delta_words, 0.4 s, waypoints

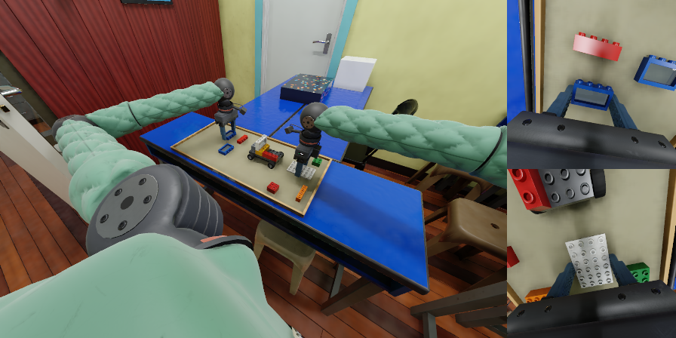R 186 445 481, 0 100 0, 55 0 83, 63. L -122 445 730, 0 100 0, -55 0 -84, 63. Camera 1218, 0 68 73, 100 0 0

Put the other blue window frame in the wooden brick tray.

R down 1 open 15 L right 0 tipleft 1 open 17
